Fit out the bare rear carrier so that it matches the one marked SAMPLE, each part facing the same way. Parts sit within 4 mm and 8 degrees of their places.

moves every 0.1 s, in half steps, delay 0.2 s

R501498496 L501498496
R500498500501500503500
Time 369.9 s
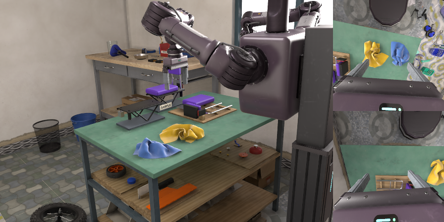C519 R602591663499600500432499427110e662513619 L504582583500600499432499427110e491507510

R498498510504500508500
R498496529505498515500 L499500497
R496498547510496525500
R492500563514496533500
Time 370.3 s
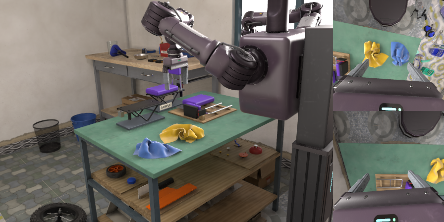C519 R602591667493600502432497426110e664516619 L504582582500600499432499427110e491507510

R486502574519496537500
R482504579521496537500 L501498496
R475508576521494535500e518574504
R467510569522494533500e505578508
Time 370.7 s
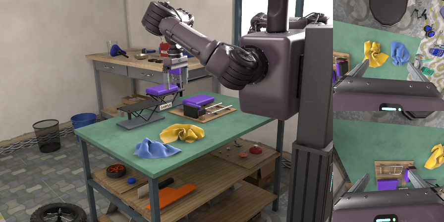C519 R600592681470595511436489424110e671527619 L504582583500600499432499427110e491507510

R462510558522496527500e496574511
R462510546518496521500e491562514
R470508530514496516500e488546509
R480500514509498510500e492530505
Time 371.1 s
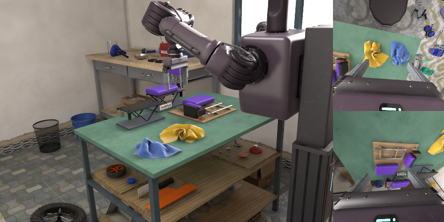C519 R592594696449583523442487419110e673543621 L504582583500600499432499427110e491507510

R494500500e494516506
Re497506503
R502498494
hold
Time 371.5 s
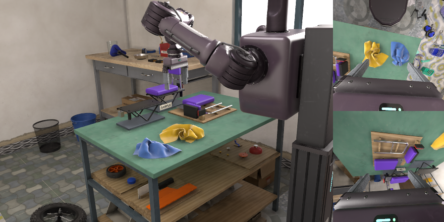C519 R588595700444578526444488418110e671549622 L504582583500600499432499427110e491506510

hold
B502495496
B507484489
B512472481
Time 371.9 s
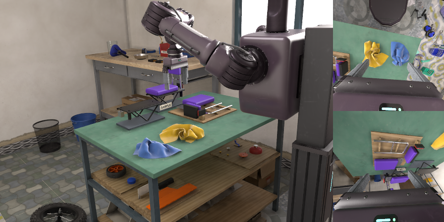C519 R589595700444578527444488418110e672550622 L505582583500600499431499427110e492507511

B516462474
B519455468
B521451465
B521451465
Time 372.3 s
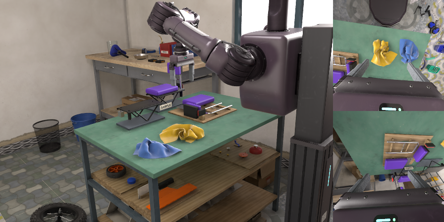C519 R609595717446579531438488423110e686550632 L517583606500600499426499433110e498507535

B520453467
R500494487 B518458470
B515466476
B510477483
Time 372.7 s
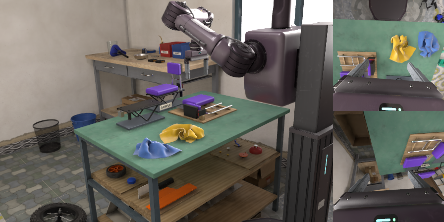C519 R639595736449578536430487429110e706549644 L535582636500600498420499440110e509506566

B505488492
hold
hold
hold
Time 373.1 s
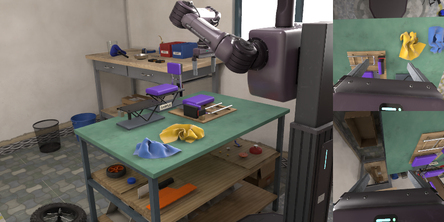C519 R649595741451578537428487431110e713549647 L542582644500600499418499443110e513506575

hold
hold
hold
hold
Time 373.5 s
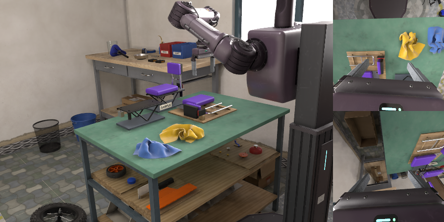C519 R648595741451578537428488431110e713550647 L542582644500600499418499443110e513506576

hold
hold
L499500497500502500500
R497502497506494496500 L490508505501508504500e512492507
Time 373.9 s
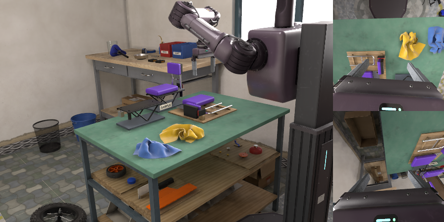C519 R648595741451578538428488431110e713549647 L541582644500600499418499443110e513507576

R492504499513488492500 L477518511499516508500e522484510
R483506505522480487500 L463528521500528513500e534478517
R475508510530474481460 L451536529500540517500e536486524
R465508513536468477460 L447538536501548520500e533498531
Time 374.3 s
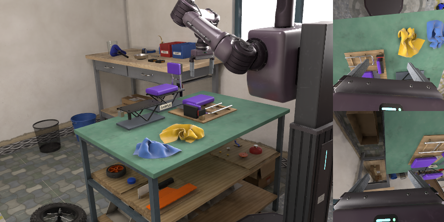C519 R646596742452578541434499425110e712550647 L537586647494600499411494454110e517503577

R460510515539464476460 L448538538501552522500
R456508520540464476500 L453536541500552523500
R453506519541464475460 L460536541499552525500
R453504519541464475460 L467532539501554526500
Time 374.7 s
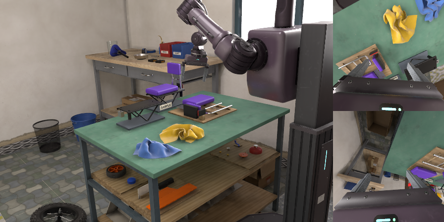C519 R638599746454573550459532415087e710556649 L525595656478598503403479490110e524504583

R452504521541464475460 L473528539502554524500e511520523
R450506520541464475460 L479526539500554523500e502530524
R446508521541464475460 L485526541500554523500e500532523
R444508518540464476470 L488524545500554523500e506524519
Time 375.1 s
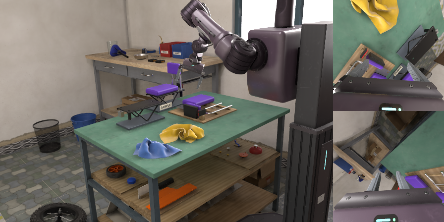C519 R627601752453566558492563423030e706562652 L519602666464592515413461529110e526508588

R445506516540464476500 L493522544500554523500e502526518
R445508516541464475500 L500518542500554523500e501526515
R441508515541464475500 L505516544502552524500e495530513
R439512510541464475500 L510518544502552524500e485540512
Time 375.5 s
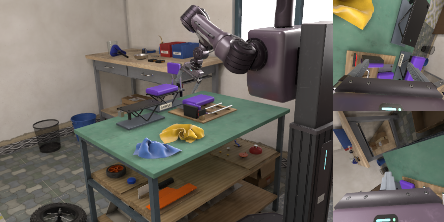C519 R615603757447557563525581447000e700567655 L517607677458585531440448561110e526512591

R442514509541464475500 L511516545500554523500e478546509
R443518505541464475500 L515516546500554523500e478548507
R442518502541464475500 L518516545500552523500e493532508
R441524500541464475500 L520516544500554523500e497528509
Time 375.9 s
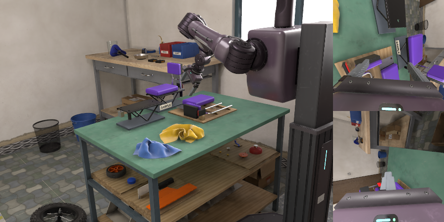C519 R602607759440548564551585484000e694572658 L520611688459577548480441578110e522521593

R441524498541464475500 L522516544500554523500e495528507
R439528493539462474500 L522518546500554523500e493538508
R440530489539462474500 L523520547500554523500e493542508
R442536483541464475500 L525522547500554523500e493550508
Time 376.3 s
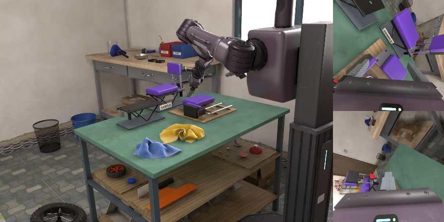C519 R589614760431542559566571526000e685575661 L525615699469571563523442578110e521527594

R444540480540464476500 L530524547500554523500e500550511
R444544473541464475500 L530526545501554522500e506548513
R443546469539464474500 L531526543501554522500e512548515
R449546465536468477500 L526526539499548521500e515556516
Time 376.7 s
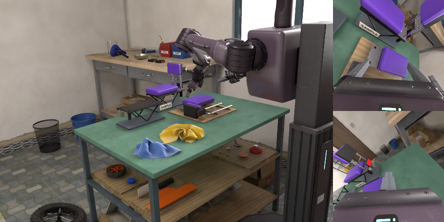C519 R576623757424539551565544562000e677577664 L531621710484567572562450560110e520536596

R458542468532472482500 L522526533500542517500e518552515
R472534473523478485500 L517520523500532513500e521538514
R480520478514486490500 L512512513501522509500
R490508486508494496500 L508504503501510504500
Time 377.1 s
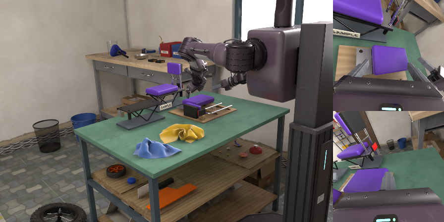C519 R566633751419540543553518583000e670579665 L536627718498567574584460538110e523545599

hold
L499498496
hold
hold
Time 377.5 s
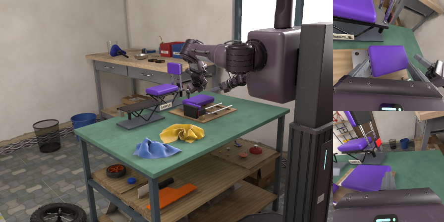C519 R565634749419540543551514585000e669580665 L537628719500567575586462534110e524546599

hold
R499496496
R500494494 L500496494
hold
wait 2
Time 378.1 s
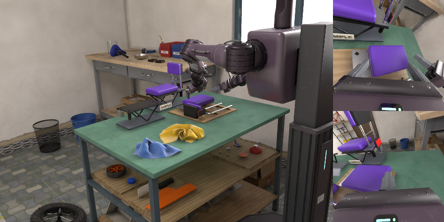C519 R565634749419540543551514585000e669580665 L537628719500567575586462534110e524546599

hold
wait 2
R499510496 L503514499
R499526496501500498500 L503530503500502500500
R499540496 L505542504e521552508
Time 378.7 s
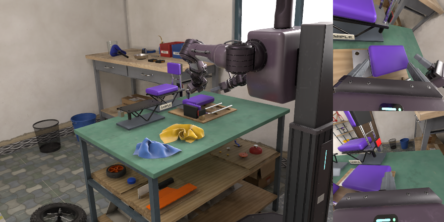C519 R565635749419540542551514585000e669580665 L537629719500567575586462534110e525547599

R498540495 L504544501
R495534492502500501500 L504540499503500499500
R493524489 L506524500
R493510489 L509510503
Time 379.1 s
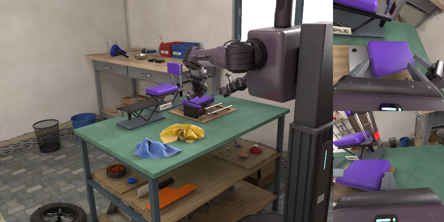C519 R564643748419541542551514585000e665582664 L538638720501567574586462533110e527554600

R491500488 L509502505
L509498503
R491498490
hold
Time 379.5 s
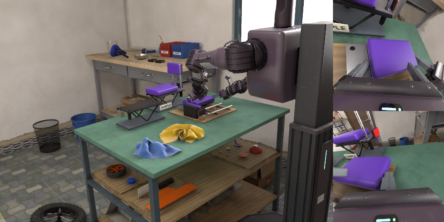C519 R564645748420540544552513584000e664584663 L539640721500567575586462534110e531558601

hold
R488478487 L507478498
R484456486 L504456495
R477430481 L499428491
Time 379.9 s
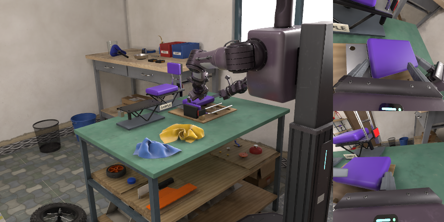C519 R564644747420541544553513584000e665583663 L539639721500567574586462534110e530557601

R474418478 L494414487
R469410474 L488408485
R466410471 L485410484
R463410472 L482410485
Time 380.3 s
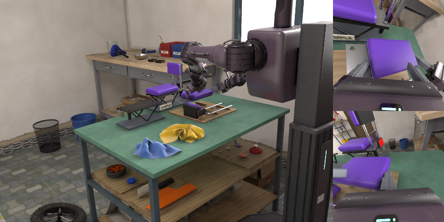C519 R560629745420541544553513584000e670578665 L535623718500567575586462534110e522546598

R463410472 L482410485e481448482
R463412472 L481412487
R465414474 L481414487
R471430479 L487430489
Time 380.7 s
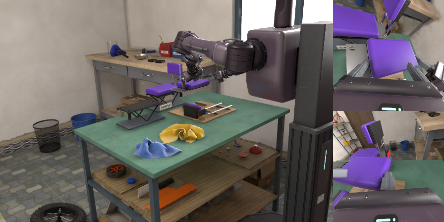C519 R554610741420541544553513584000e672572667 L529605715500567574586462534110e515533592

R479448482 L495450492
R486472486 L501472496
R491486490
hold
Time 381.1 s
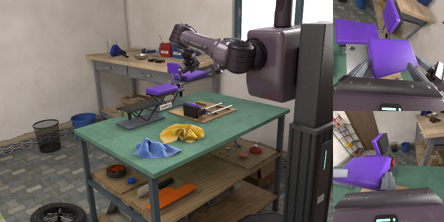C519 R551600740420541544553513584000e671569668 L526596713500567575586462534110e513529589

hold
hold
R478492479 L493490489
R460490469 L476488478
R440486455 L455488467503504499500
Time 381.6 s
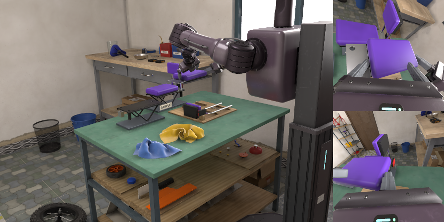C519 R550600740420541544553513584000e670569669 L525595713500567574586462534110e512528587

R428484446 L443488458
R423484442 L436486453
R423484442 L437484452e471492457
R423486442 L436486453
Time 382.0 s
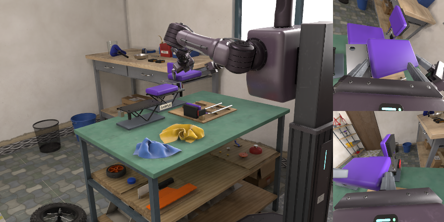C519 R538598732420541544553513584000e662571669 L513594705500567575586462534110e504527578

R424490445 L437488456
R422494444501500503500 L437492458
R420498444 L435494455503504499500
R417500440 L436496453
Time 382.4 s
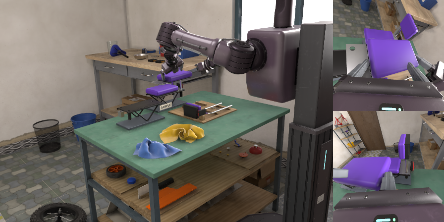C519 R523597722420541544553513584000e650572669 L498592695500567575586462533110e498525568

R417502440 L436498453
R422504440 L438502454
R426506441 L441508457502504501500
R427512444499498502500 L442516460
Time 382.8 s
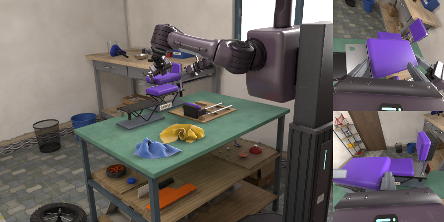C519 R506599711420540545554513583000e636573666 L481593685500567575586462533110e494527558

R428520446 L446522461
R432528448 L448528462
R436538449 L453538464503506499500
R446550455501498504500 L462550471
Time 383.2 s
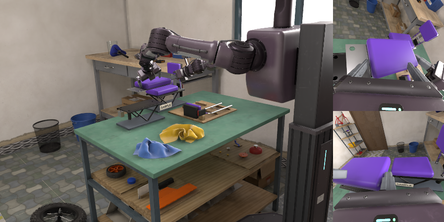C519 R491603702421541545554513583000e622574660 L466598675500567574587463533110e491531552

R459556462 L471558479
R475548474 L489550490
R488534481 L501532496
R497514486 L508512501
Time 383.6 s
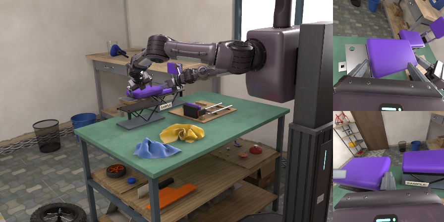C519 R480616695420540545554513583000e612577652 L456611668501567574587463532110e490538551

hold
hold
hold
hold
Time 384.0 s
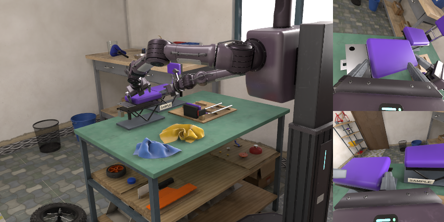C519 R480619694420539545554513583000e611578650 L455614668501567575587463532110e490539551

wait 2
R500500494500500500500 L514500509
R502508494 L515508512501506498500
R501514492 L514512509
R499514491 L512514507
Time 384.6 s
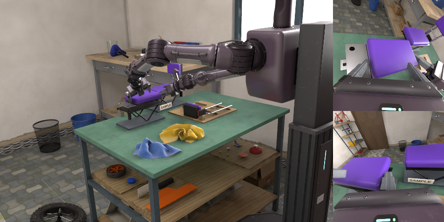C519 R480620695421540546555513583000e610578650 L455615668501567574587463532110e490540553

R500512489499498502500 L512512507
R499512491 L512512507
R499502491 L512504507
hold
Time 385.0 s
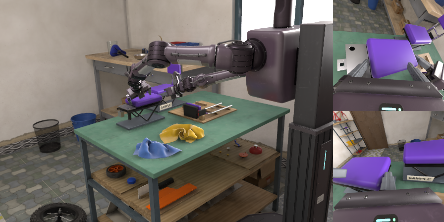C519 R480624695421540546555513582000e610579649 L455619668502567574587463531110e490542554

R500496489
hold
hold
L513494505503502499500
hold
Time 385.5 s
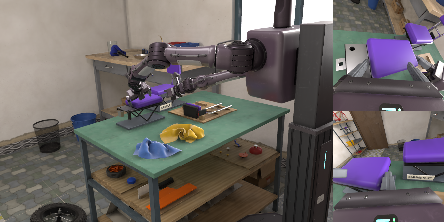C519 R480625695421540547555513582000e610580648 L455620669502567574587463531110e490542554

hold
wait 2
R506494496497496501500 L503490497
R514488503 L497484490
R516466508499496502500 L493464489503502497500
